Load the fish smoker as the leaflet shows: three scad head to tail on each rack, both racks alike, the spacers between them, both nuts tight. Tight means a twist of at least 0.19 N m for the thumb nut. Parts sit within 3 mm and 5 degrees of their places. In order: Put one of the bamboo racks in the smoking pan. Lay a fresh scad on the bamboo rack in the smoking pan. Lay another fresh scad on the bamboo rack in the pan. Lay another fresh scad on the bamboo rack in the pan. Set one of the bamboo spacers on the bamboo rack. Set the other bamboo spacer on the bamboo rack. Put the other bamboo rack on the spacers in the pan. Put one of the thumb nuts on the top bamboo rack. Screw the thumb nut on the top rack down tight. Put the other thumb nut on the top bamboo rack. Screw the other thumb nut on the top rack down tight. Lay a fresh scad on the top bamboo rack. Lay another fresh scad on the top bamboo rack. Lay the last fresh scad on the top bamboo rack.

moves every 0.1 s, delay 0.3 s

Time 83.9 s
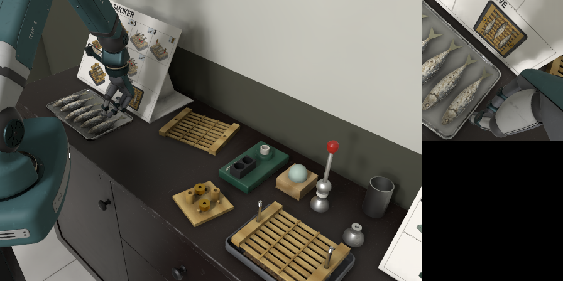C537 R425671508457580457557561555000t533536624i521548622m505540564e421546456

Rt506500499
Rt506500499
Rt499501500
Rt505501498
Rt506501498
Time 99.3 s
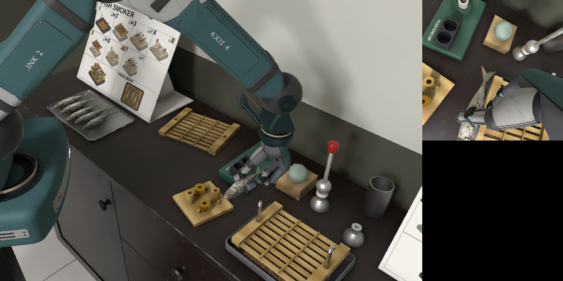C537 R524653410445580474572561534001t548526624i520544619m505540564e465539401

R519503481500502499500
R515508486
R511512490
R507517494500500500500
R503522497
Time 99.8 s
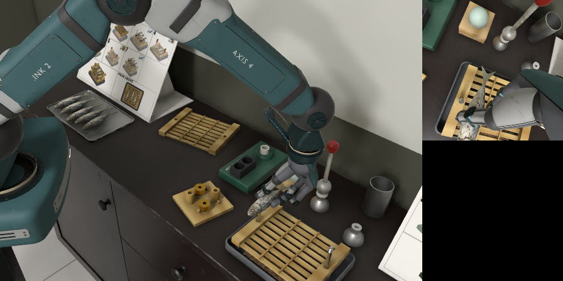C537 R535655400445580476573560532001t548526624i520544619m505540564e471545396

R502523498
R501524499
R500524500
R500521501
R499512500
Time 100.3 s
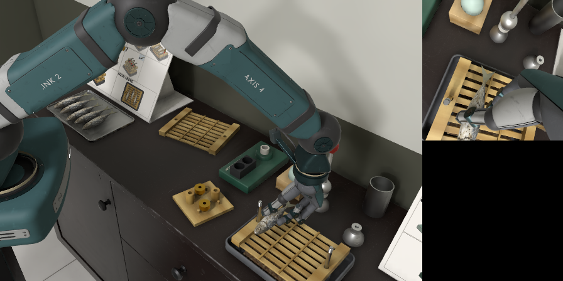C537 R537666398444580476573561532001t548526624i520544619m505540564e477553395

R499504500
hold
hold
R500501500
R500502500
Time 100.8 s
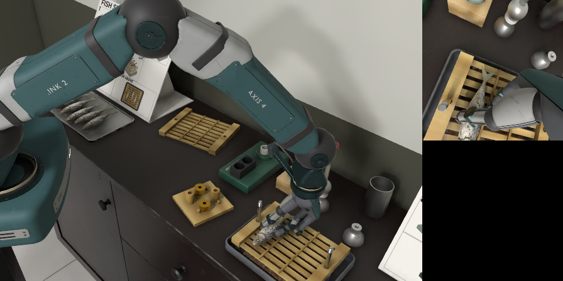C537 R537672398445580476573560532001t548526624i520544619m505540564e479556395

R500502501500501500500
R500503501
R499503501
R499503500
R499503500
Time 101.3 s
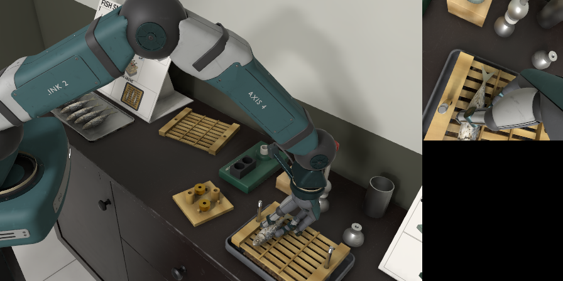C537 R537673399445580476573560531001t548526624i520544619m505540564e479556395

R499503500
R500502501500501500500
R500503501i500499499
Rt493505501i500499499
R499502500
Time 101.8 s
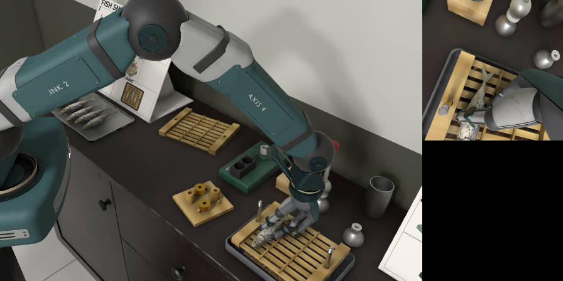C537 R537675399445580477574560531001t548526624i520544618m505540564e480557396

hold
hold
Rt504497498
Rt507498497
hold
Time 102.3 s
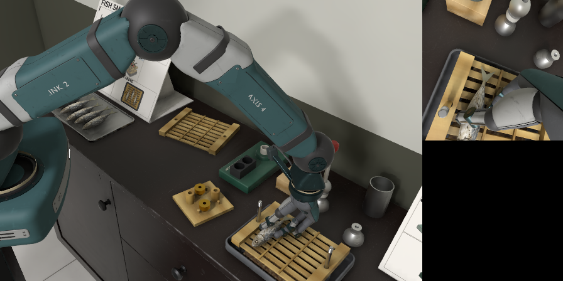C537 R537675399445580477574560530001t548525624i520543618m505540564e480557396

Rt506496498
Rt500492500
Rt498492501
hold
hold
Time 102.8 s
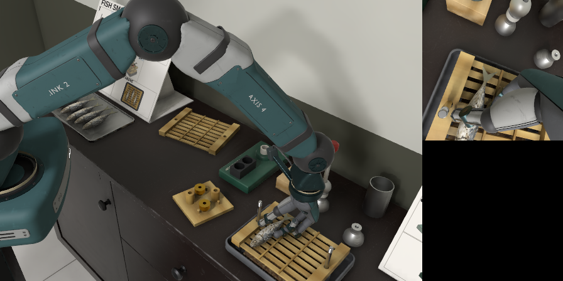C537 R537675399444580477574560530005t556521621i520542617m505540564e480557396

Rt499500500
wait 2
R500489499
R501476497
R501469497t498504500
R500468499t496507500
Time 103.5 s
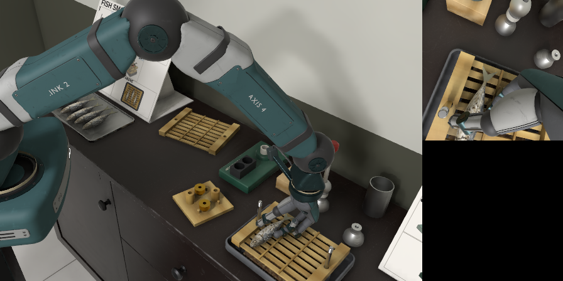C537 R537674399444580477574560530010t553516622i520542617m505540564e479556396

R499469502t495508500
R496471504t496507500
R490478509500498500500
R483485516t499503499
R478491522500497501500
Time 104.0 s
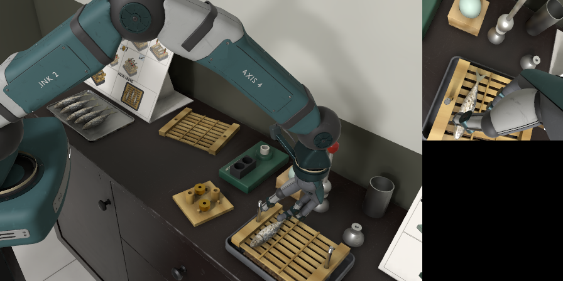C537 R537658399445580477574560530004t548523622i520543617m505540564e472547395

R475496526500496501500
R472498528500497500500
R470498529500497500500
R469499530500496500500
R469500531500496501500
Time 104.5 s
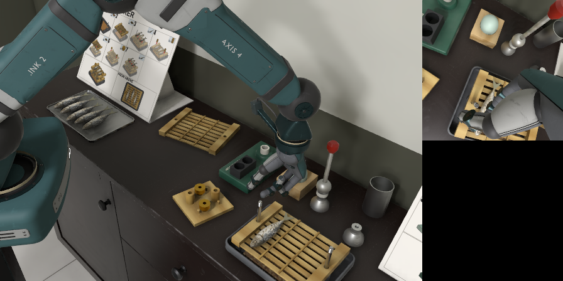C537 R526652409446580474572560534000t547527621i520543617m505540564e464538401

R470502529500496501500
R470505528500496500500
R469506528500496500500
R470506529500496500500
R470506530500496500500
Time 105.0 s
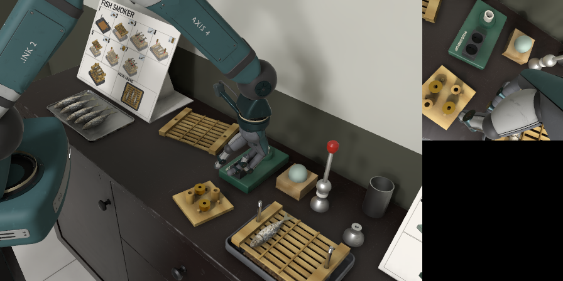C537 R508652426448580470569560540000t547527621i520543617m505540564e455532408

R470505531500496500500
R468504532500496500500
R466504533500496501500
R467505532500496500500
R468505531500495500500
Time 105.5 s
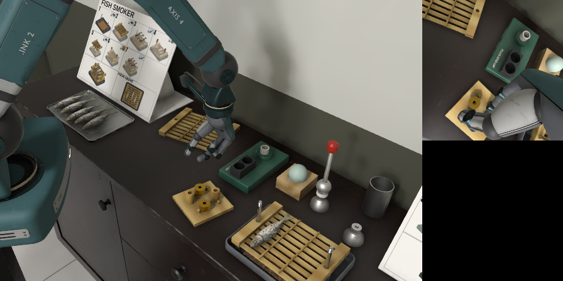C537 R491655442451580466566560546000t547527621i520543617m505540564e448530416

R468504531500495500500
R468504532500496500500
R468504532500496500500
R469505531500496500500
R469505531500496500500
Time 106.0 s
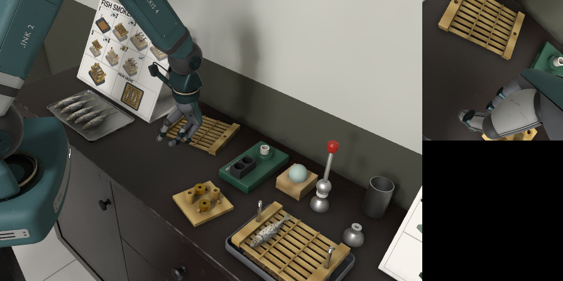C537 R473658459454580461561560551000t547527621i520543617m505540564e440530425

R468505531500496500500
R468505531500496500500
R469505531500496500500
R470505529500497500500
R470506527500497500500
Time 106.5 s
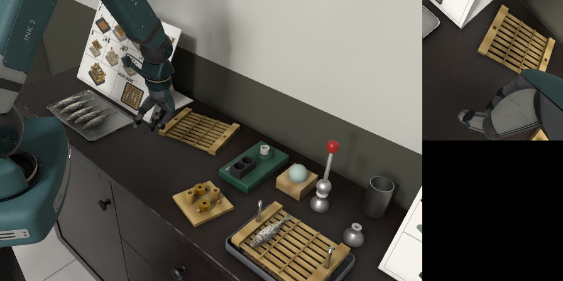C537 R455661477457580457557561556000t547527621i520543617m505540564e433532435

R472507526501497500500
R474509526501497500500
R475511525500497500500
R476511525500497500500
R476511524501498500500
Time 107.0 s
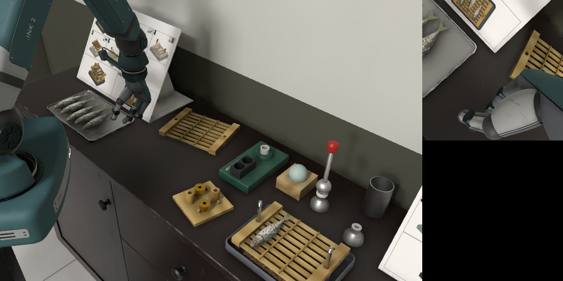C537 R439664492460580454553561560000t547527621i520543617m505540564e426537445

R477510522501498500500
R477510522
R477510522500498500500
R479510521
R482509518501499500500
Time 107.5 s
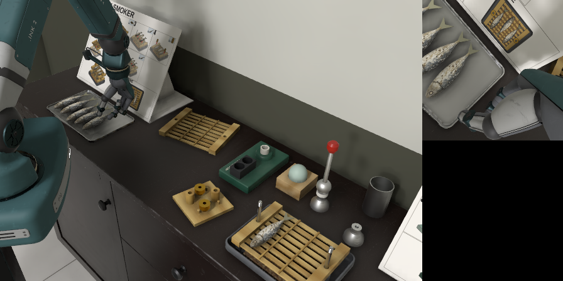C537 R425670505463579452549561562000t547527621i520543617m505540564e420544455

R490506510501499500500
R497502503
hold
hold
hold
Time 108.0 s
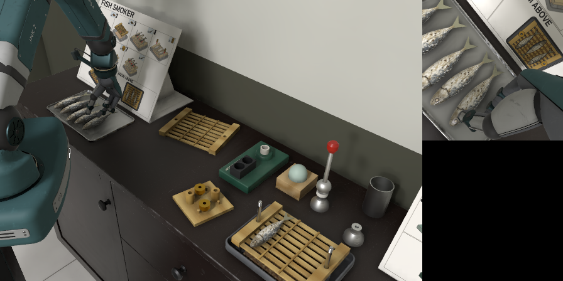C537 R416675514464580451548561564000t547527621i520543617m505540564e416550460

Rt500507500i501503502
Rt505510499
Ri500502502
Rt505506499
Rt505503498
Rt505502498
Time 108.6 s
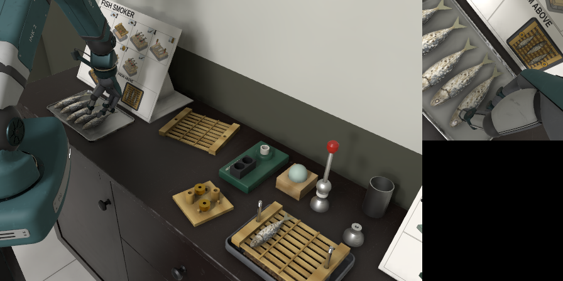C537 R416675514464580451548560564000t549533621i521545619m505540564e416549460

Rt505501498
Rt505500498
Rt505500498
Rt505501498
Rt505501498
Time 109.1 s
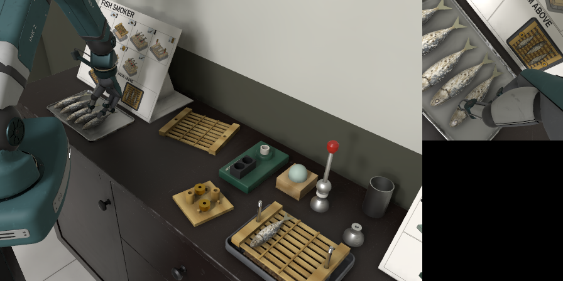C537 R416675514464580451548560564000t557538618i520545620m505540564e416549460

Rt504501498
hold
hold
hold
hold
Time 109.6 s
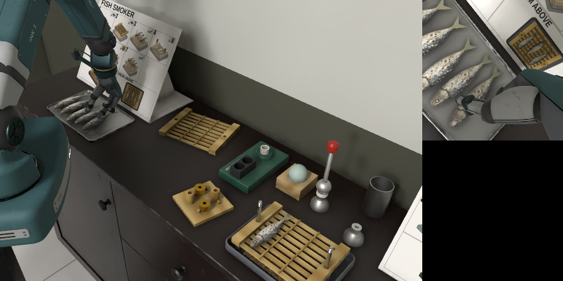C537 R416675514464580451548560564000t565539615i520545620m505540564e416549460

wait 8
R500503500t500498500
R500506500
R500507500
R500507499t501500500
R500508499t500501500
R499508499
R500508499t501500500
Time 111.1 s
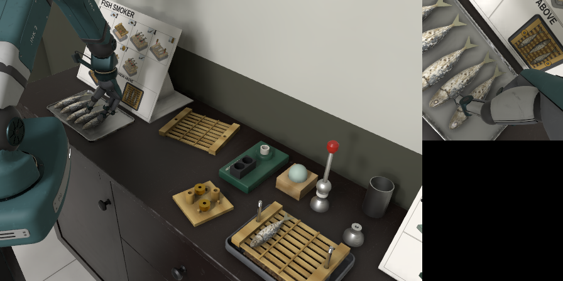C537 R416677514464580451548560564000t565537615i520545620m505540564e416551461

R500508499t500499500
R500507500
R500506500t500499500
hold
Rt500501500
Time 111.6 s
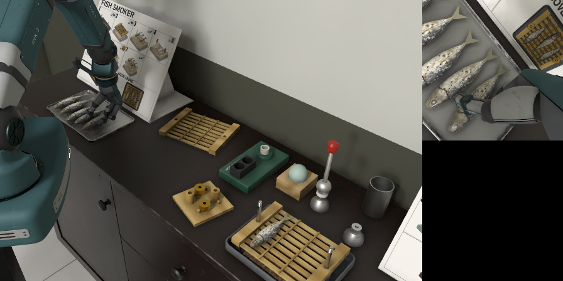C537 R416682513464580451548561564000t565537615i520545620m505540564e417554463

R500500500500499500500
hold
R500500500500500500500t501500500
Rt493504502
hold
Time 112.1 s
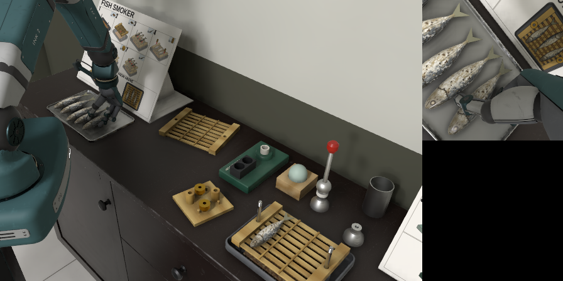C537 R416683514464580451547560564000t565538615i520545620m505540564e417555463

Rt493503502
Rt493502502
Rt493501502
Rt493501502
Rt493501502
Rt493502502
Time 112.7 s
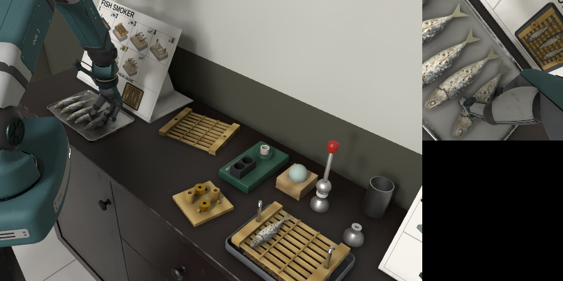C537 R416683514464580451547560564000t557540618i520545620m505540564e417555463

Rt493503502
hold
Rt493504501
hold
hold
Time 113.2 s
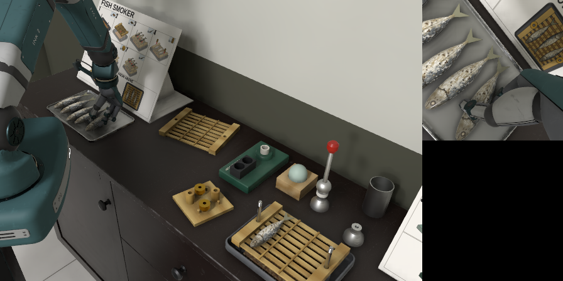C537 R416683514464580451547560564000t555539619i520545620m505540564e417554463

hold
hold
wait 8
R500498499
R500496499
R500494500
